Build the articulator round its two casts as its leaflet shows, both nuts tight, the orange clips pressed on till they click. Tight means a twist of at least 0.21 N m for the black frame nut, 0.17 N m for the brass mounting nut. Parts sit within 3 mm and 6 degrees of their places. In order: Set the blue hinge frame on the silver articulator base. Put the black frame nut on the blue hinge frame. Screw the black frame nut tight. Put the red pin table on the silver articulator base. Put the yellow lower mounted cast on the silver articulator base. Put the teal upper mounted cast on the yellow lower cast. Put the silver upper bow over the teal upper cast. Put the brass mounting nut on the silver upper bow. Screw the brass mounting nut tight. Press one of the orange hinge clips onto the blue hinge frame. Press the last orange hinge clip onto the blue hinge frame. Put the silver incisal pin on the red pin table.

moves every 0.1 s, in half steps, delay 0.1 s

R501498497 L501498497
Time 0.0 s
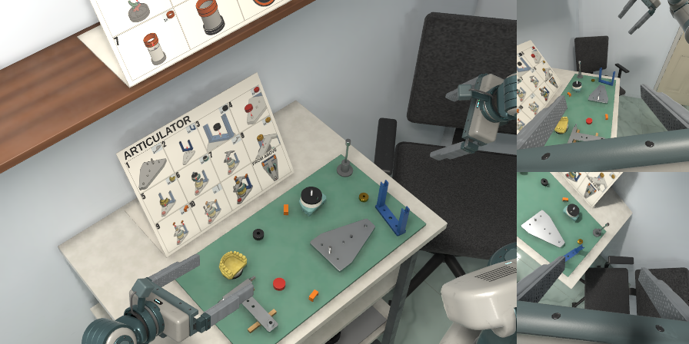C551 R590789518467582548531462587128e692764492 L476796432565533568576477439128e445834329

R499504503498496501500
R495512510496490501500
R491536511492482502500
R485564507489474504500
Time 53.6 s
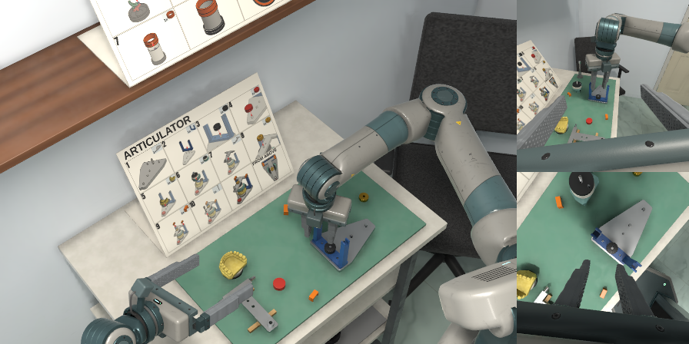C551 R525851489505598518596500473045e587787527 L476796432565533568576477439128e445834328

R471520475516456497500
R470520476516456499503e444496482
R470520476517456501500e449494482
R470520476517456501500
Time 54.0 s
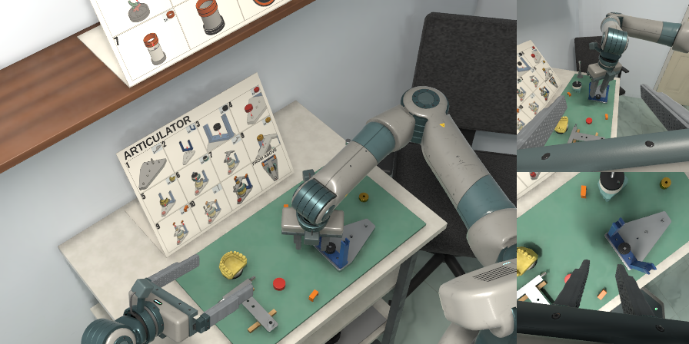C551 R520855485501596529600500498048e578787525 L476796432565533568576477439128e445834328

R469520474516456504500
R469520474516456504503
R467520475516456505500
R467520475516456505500
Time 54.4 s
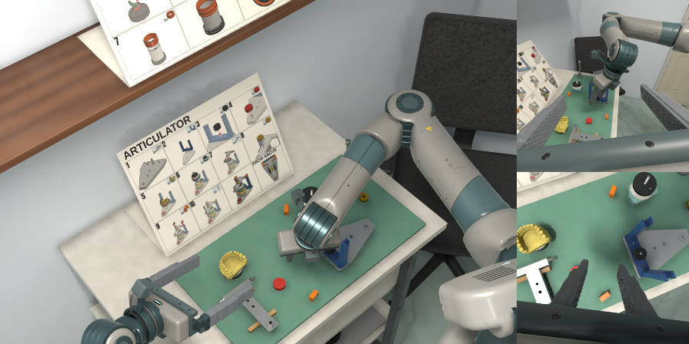C551 R514858481491593537597500524051e571788522 L476796432565533568576477439128e445834328

R466520473516456505500
R466520473515456508504e476510489
R469518474513458509500e478508490 Le501500502
R472516477511462509500
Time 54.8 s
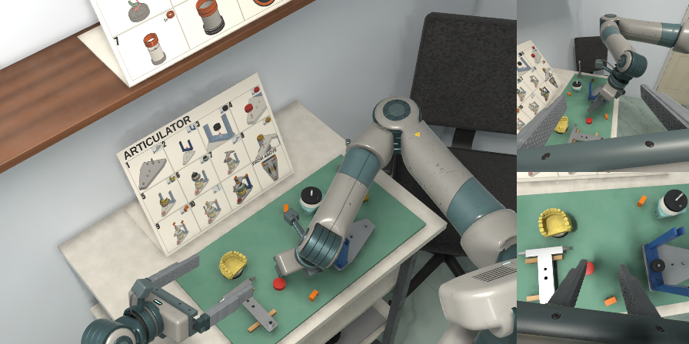C551 R508862477478588542588500548055e566790520 L475796432565533568576477439128e445834328

R480512481509470508500
R485508486506480505500
R491504490503488503500
R496502495
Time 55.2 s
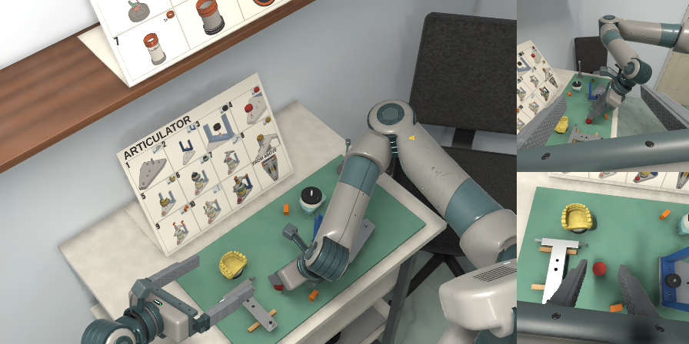C551 R504864474468585541579500562055e565791519 L476796432565533568576477439128e445834328

hold
hold
hold
hold
hold
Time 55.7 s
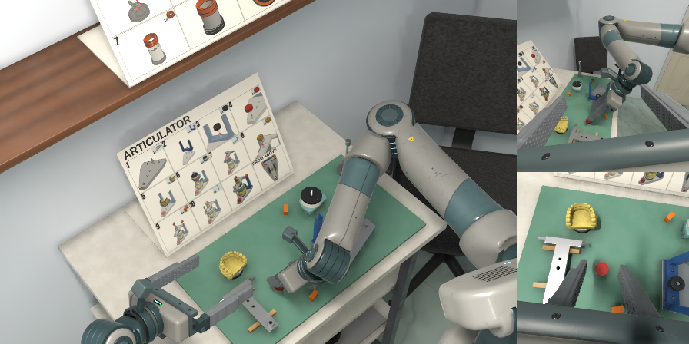C551 R504864473467585541578500563055e565791519 L475796432565533568576477439128e445834328

hold
R503498501
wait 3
R501514502
R497530505
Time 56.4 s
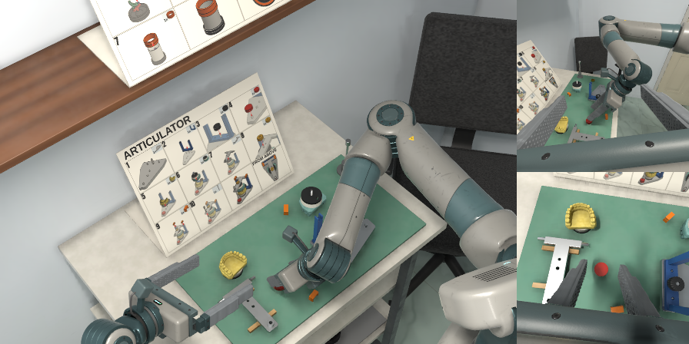C551 R504865474466585541578500563055e565792519 L475796432565533568576477439128e445834328

R493550511
R491560513e504536499
R491558513e501532496
R495546510
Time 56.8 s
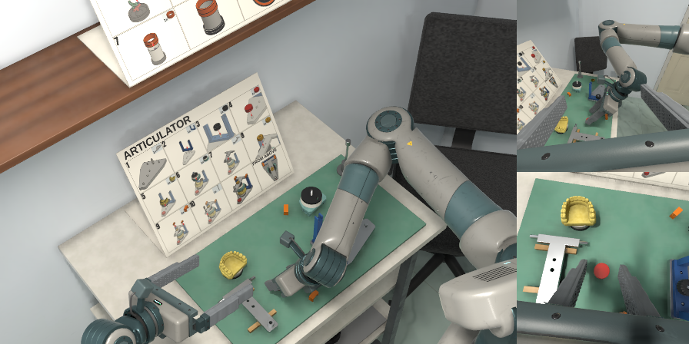C551 R502874476467585541578500563055e566797519 L475796432565533568576477439128e445834328

R497526505
hold
hold
hold
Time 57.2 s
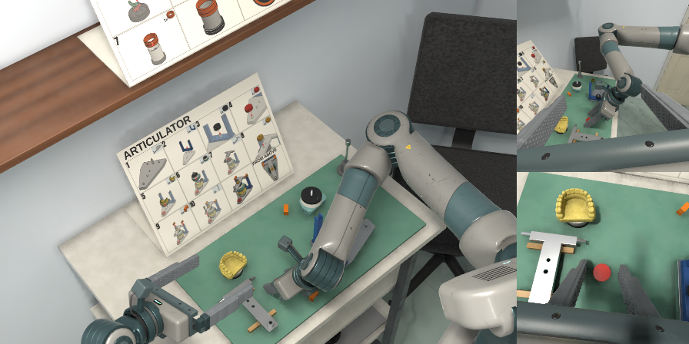C551 R501878477467585541578500563055e566799519 L476796432565533568576477439128e445834328

R502500499500500500462
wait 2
R502498499
R502494499
R502480499
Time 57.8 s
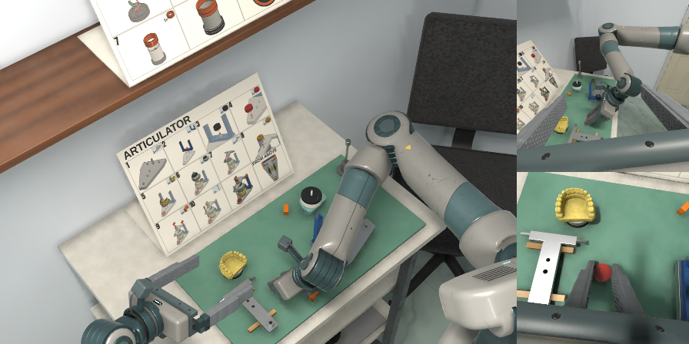C551 R501878477467585541578500563029e566799519 L475796432565533568576477439128e445834328

R502460499
R502430499
R502406499e501436504
R504388499e504422505 Le499500504
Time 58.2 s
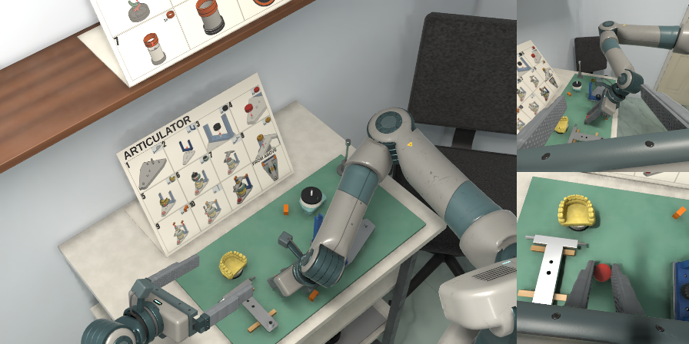C551 R501870477466585541578500563029e567793520 L475796432565533568576477439128e445834328

R507380502502498499500e513418507
R523382514502492499500e543420516
R537392531500484500500e585428530
R547414559500474500500e633448543
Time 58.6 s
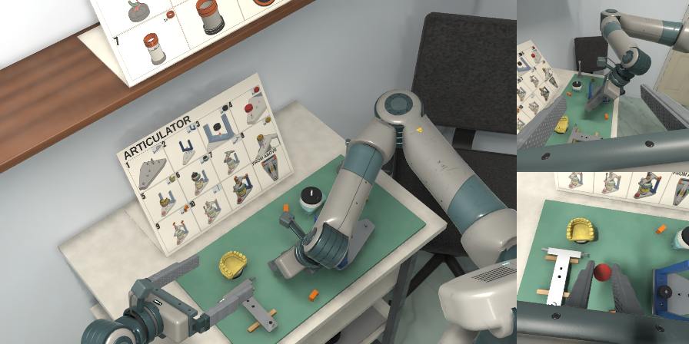C551 R503851478465585541576500565029e573779522 L475796432565533568576477439128e445834328

R551440585500466500500e674470547
R560466601500460500500
R570484604500458500500
R582492596500460500500
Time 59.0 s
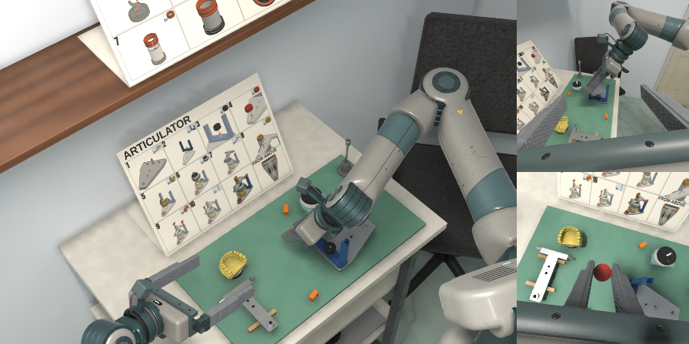C551 R512841492458585533562500579029e605777529 L476796432565533568576477439128e445834328

R594496586500462500500
R606496572501462502500
R614498559500462500500
R622502544500460500500
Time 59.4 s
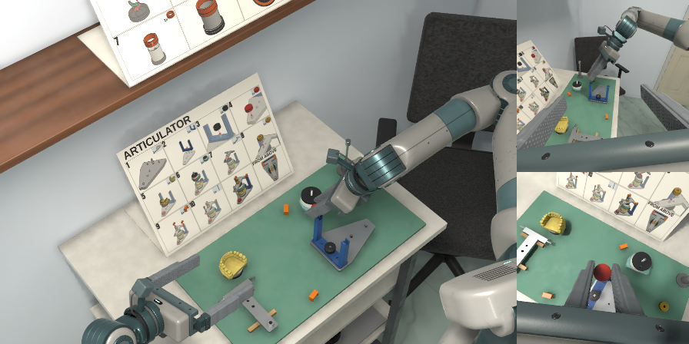C551 R528841506452585522542500591029e642782526 L476796432565533568576477439128e445834328

R625508531500460500500
R615526527500462500500
R600546526500466500500
R570572524500474500500
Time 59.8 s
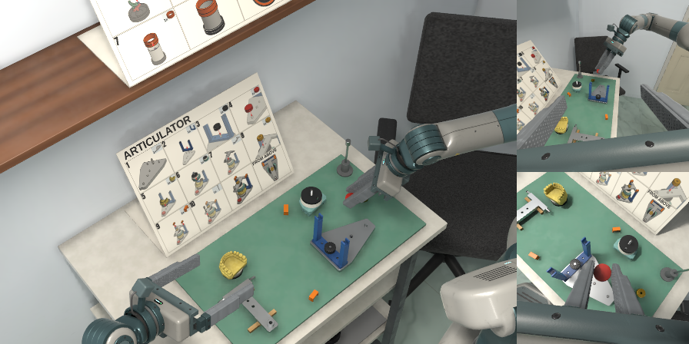C551 R548843512448585511520500598029e670788514 L476796432565533568576477439128e445834328

R543590518502484499500
R522600510501492497500
R509598501
R504582499
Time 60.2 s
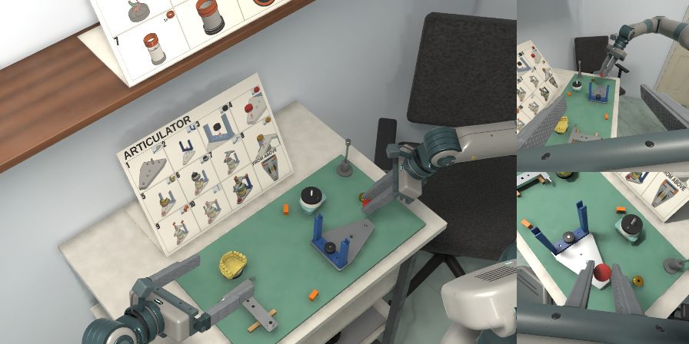C551 R555859516448585506511500599029e675790510 L476796432565533568576477439128e445834328

R501558497
R501532497
hold
hold
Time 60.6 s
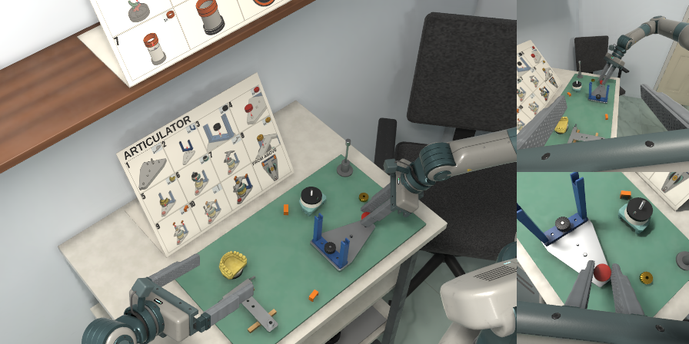C551 R556869516448585506511500599029e674791511 L476796432565533568576477439128e445834329

hold
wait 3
R499496496
hold
hold
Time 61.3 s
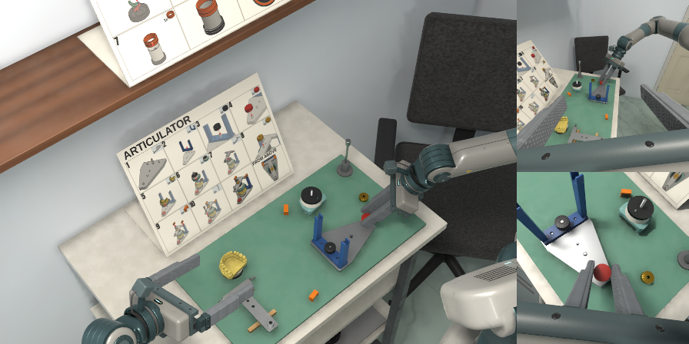C551 R556869516448585506511500599029e673791512 L476796432565533568576477439128e445834328

hold
R501506496501500502500
R501514496
R501520496
R499520496
